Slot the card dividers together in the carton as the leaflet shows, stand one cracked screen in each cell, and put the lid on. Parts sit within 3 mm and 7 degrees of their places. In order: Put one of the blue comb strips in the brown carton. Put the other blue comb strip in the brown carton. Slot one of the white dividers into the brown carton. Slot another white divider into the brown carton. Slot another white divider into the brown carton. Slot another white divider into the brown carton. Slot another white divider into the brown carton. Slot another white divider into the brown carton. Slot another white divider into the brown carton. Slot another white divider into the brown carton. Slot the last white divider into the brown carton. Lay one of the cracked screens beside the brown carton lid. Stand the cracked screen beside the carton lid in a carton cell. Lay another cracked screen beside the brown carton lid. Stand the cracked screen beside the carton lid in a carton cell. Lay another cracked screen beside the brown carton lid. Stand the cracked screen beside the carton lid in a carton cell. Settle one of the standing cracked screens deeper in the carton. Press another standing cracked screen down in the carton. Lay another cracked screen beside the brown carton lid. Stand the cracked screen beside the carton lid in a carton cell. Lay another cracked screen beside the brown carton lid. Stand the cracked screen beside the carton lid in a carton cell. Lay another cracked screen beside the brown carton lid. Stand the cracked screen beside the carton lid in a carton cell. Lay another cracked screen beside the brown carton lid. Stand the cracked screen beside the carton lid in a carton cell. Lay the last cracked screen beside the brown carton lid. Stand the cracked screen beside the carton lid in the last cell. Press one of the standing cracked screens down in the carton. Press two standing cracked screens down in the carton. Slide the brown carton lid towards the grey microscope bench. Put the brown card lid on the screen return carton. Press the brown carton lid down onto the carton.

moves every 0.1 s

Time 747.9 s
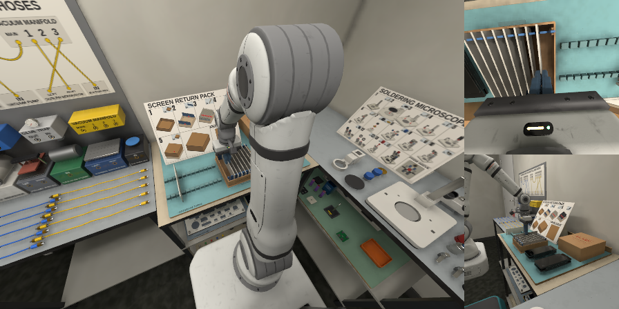C546 R495636368501600500408500461002e515518300 E477546

R500511500
R500510500
R500506500
hold
hold
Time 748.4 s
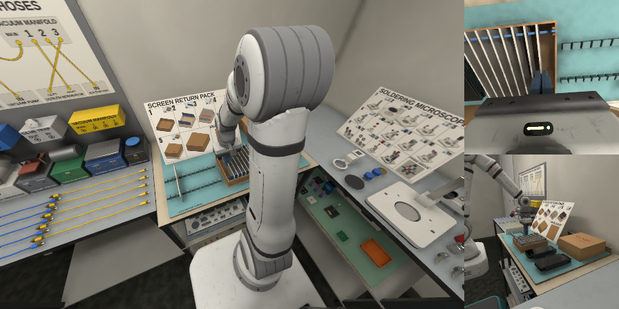C546 R494639368501600500408500461002e514518302 E477546

R500502500500500500514
R500502500500500500507
hold
hold
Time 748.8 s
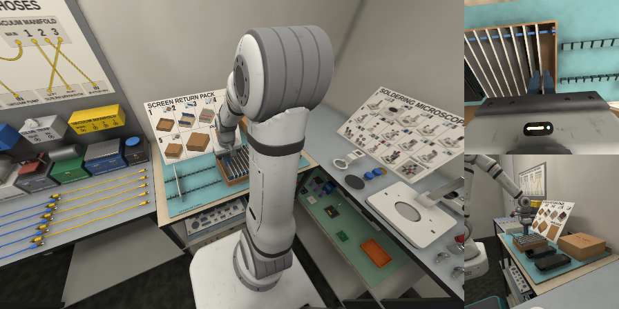C546 R495639368501600500408500461008e514518302 E477546

hold
hold
R500495500
R500488500
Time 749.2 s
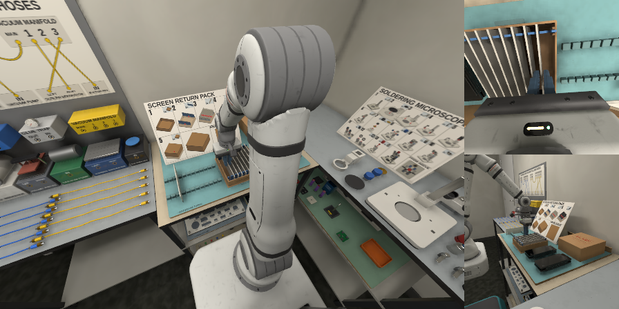C546 R495638368501600500408500461008e514518302 E477546

R498481499
R494478496
R482484492
R470491487
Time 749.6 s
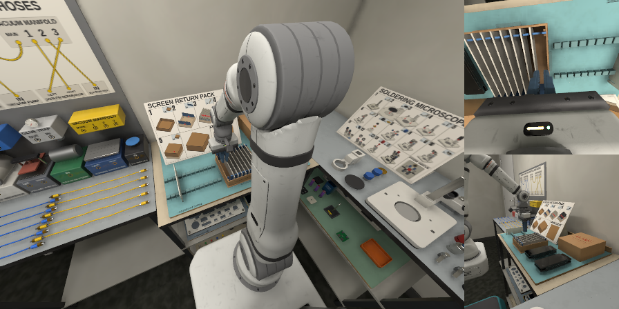C546 R491631366501600500408501461008e515517296 E477546

R459498483
R454500480
R451500479
R449500479
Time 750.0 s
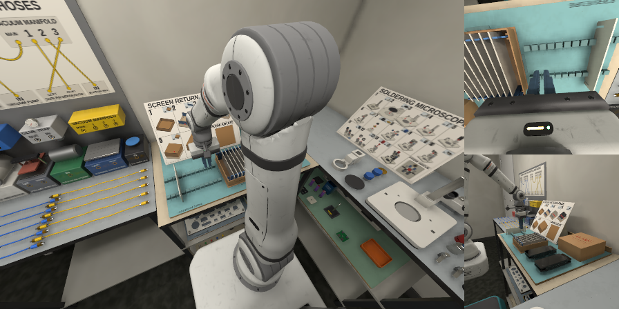C546 R473630359501600500408501461008e511517295 E477546

R449500478
R449500478
R452500480
R456500482
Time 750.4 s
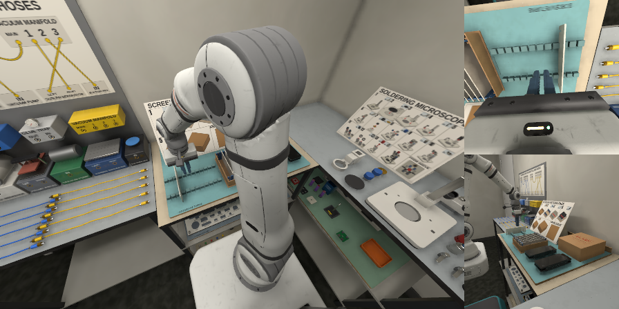C546 R451630349501600500408501461008e505518295 E477546

R465502485
R473504489
R485510494
R493514498
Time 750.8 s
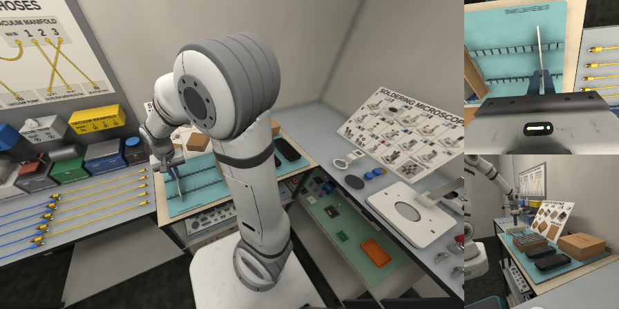C546 R442632345501600500408501461008e499519297 E477546

R498514499
R499512500
R500510500
R501510501
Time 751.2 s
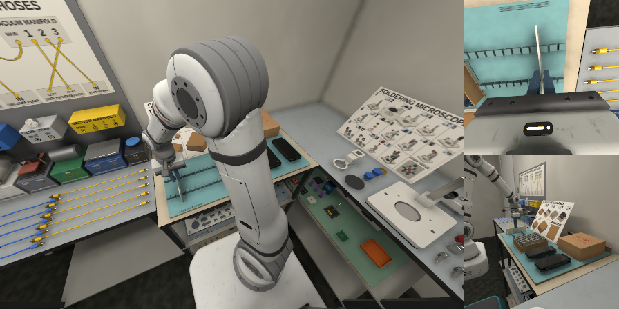C546 R441638345501600500408501461008e496521299 E477546

R500506500
hold
hold
hold
R500500500500500500492
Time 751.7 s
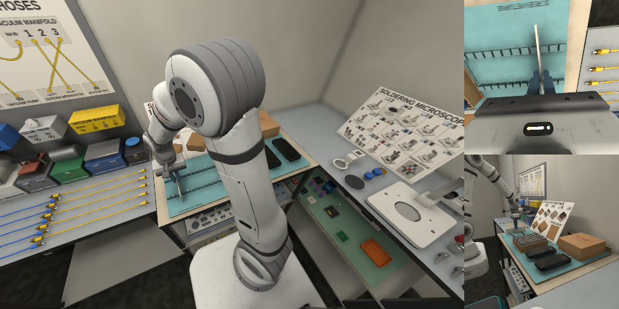C546 R441639345501600500408500461008e495521300 E477546

hold
hold
hold
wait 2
R500494500
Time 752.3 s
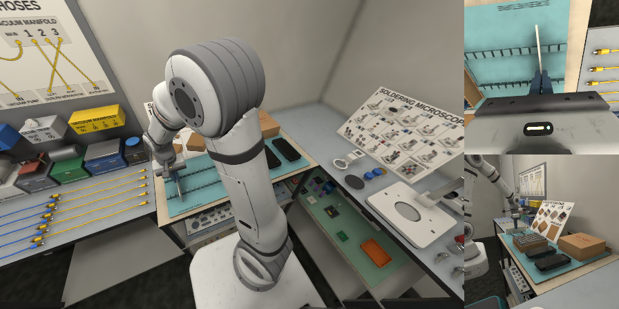C546 R441639345501600500408501461002e495521300 E477546

R500488500
R500483500
R500479500
R500471500
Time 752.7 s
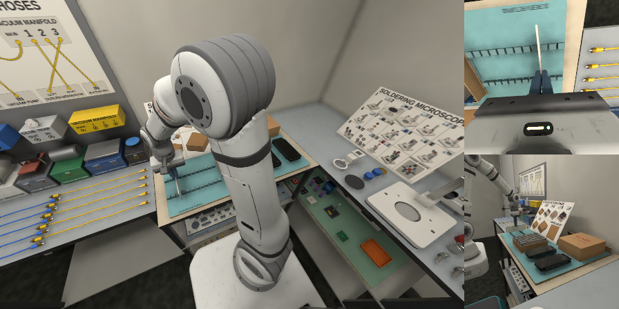C546 R441633345501600500408500461002e498520297 E477546

R503464500
R518467506
R534476514
R547488520
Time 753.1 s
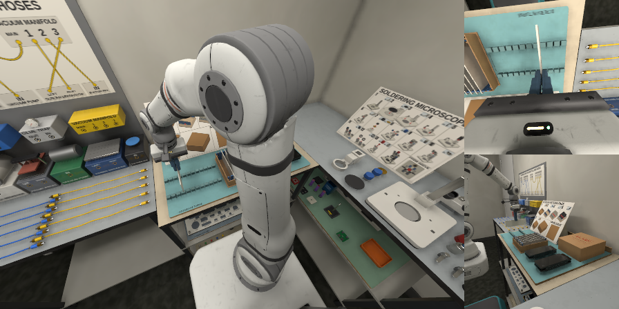C546 R448620348500600500408500461002e507517292 E477546

R552496522
R554501523
R554501523
R553501523
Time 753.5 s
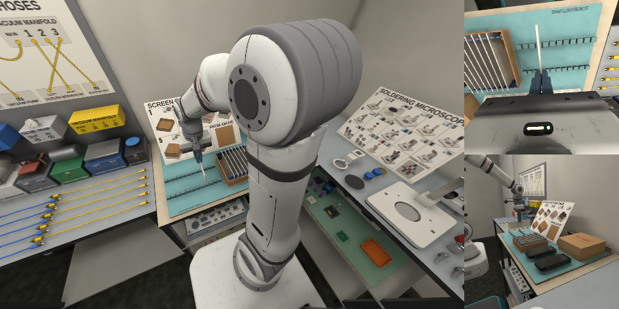C546 R469619357500600499408500461002e514516289 E477546

R550500522
R543500519
R535501514
R523505509
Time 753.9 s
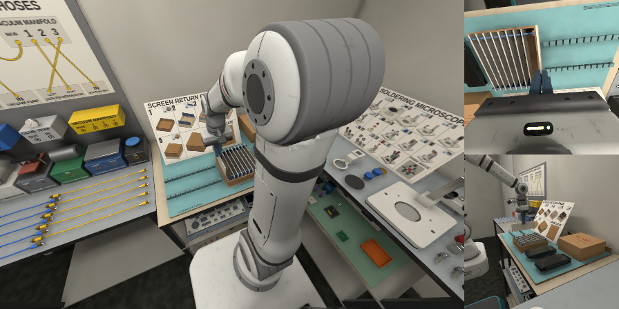C546 R487619364500600499408500461002e517516290 E477546

R513509505
R505512503
R502512501
R500510500
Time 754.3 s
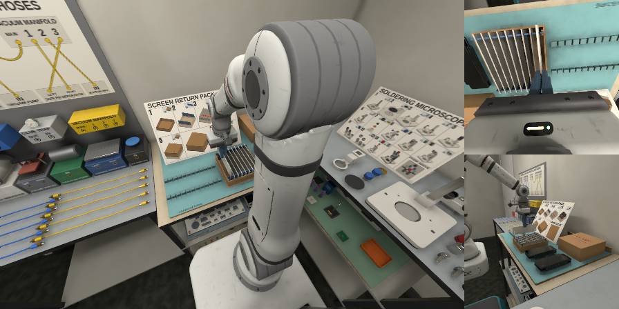C546 R490623366501600499408500461002e516516292 E477546

R500508500
R500507500
R500507500
R500509500
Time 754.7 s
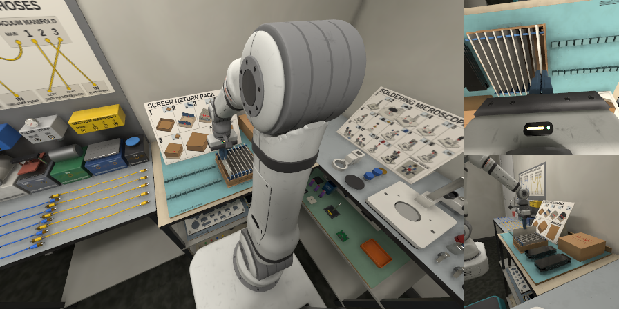C546 R490627366501600500408500461002e516516294 E477546

R500510500
R500511500
R500511500
R501512499
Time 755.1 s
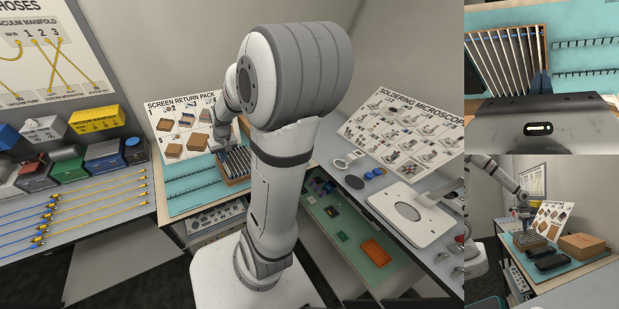C546 R490631366501600500408500461002e515517297 E477546

R501512500
R500512500
R500511500
R500511500
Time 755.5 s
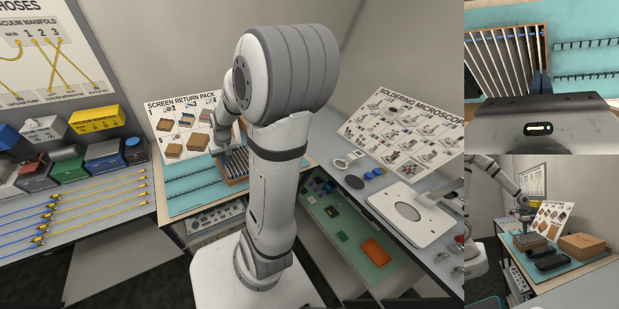C546 R491636366501600500408500461002e514518300 E477546

R500510500
hold
hold
R500502500500500500514
R500502500500500500507
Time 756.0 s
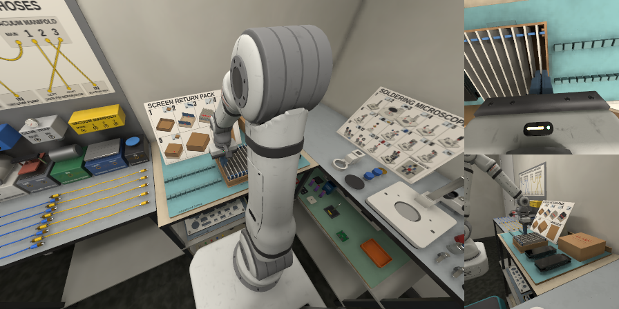C546 R491639366501600500408501461002e513518301 E477546

hold
hold
hold
hold
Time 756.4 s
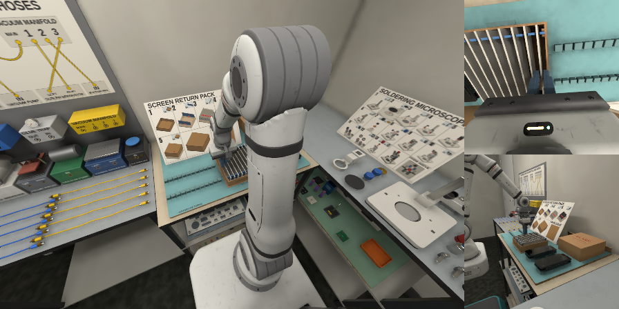C546 R491639366501600499408501461008e513518302 E477546

hold
R500494500
R500488500
R501481500
R504479501
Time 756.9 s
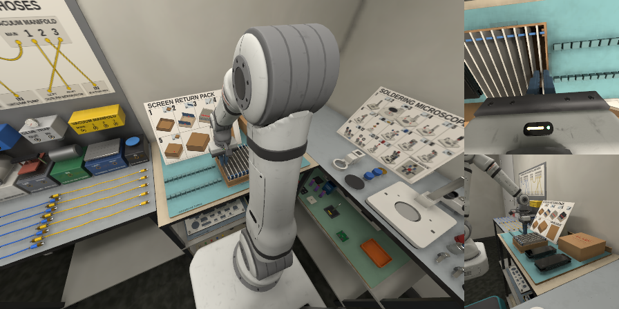C546 R491635366501600500408501461008e514517299 E477546

R516483505
R529491510500500500540
R541497514500500500540
R548499516500500500540
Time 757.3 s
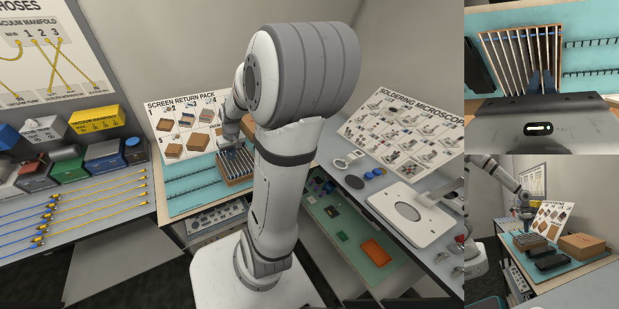C546 R501630370500600500408500461015e517517297 E477546

R551500517500500500540
R551500518500500499540
R551500518500500499540
R550500518500500499536
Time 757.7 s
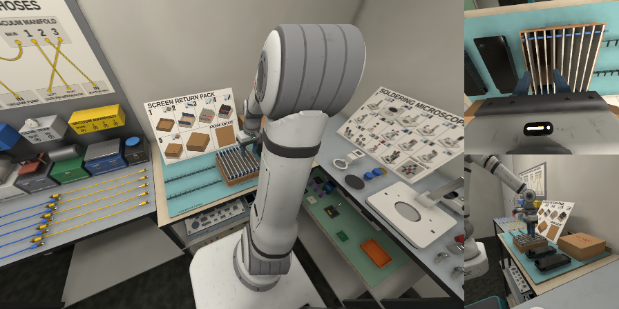C546 R522630377500600499408500461051e522518302 E477546

R549500517
R546500517
R539502514
R530505511
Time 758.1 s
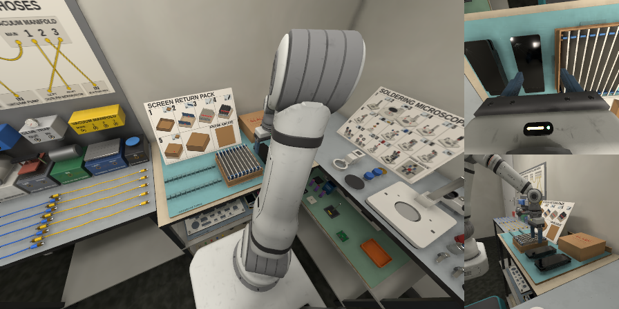C546 R540630384500600499408500461078e527520308 E477546

R519509507
R511513504
R504516502
R501517501
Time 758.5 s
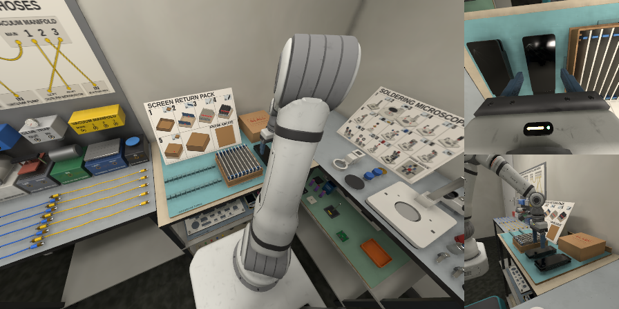C546 R546634386501600499408500461078e529522313 E477546

R500516500
R500513500
R500507499
hold
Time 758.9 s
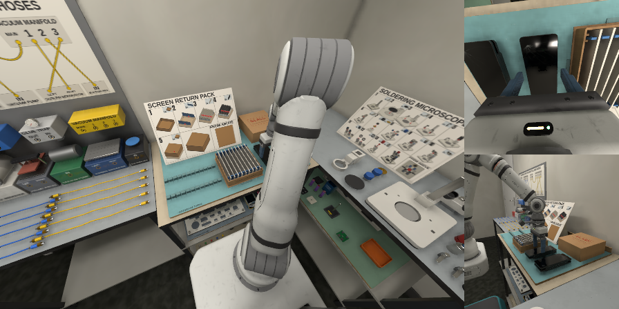C546 R546640386501600499408500461078e530523316 E477546

hold
R500500500
R500501500
R500503500
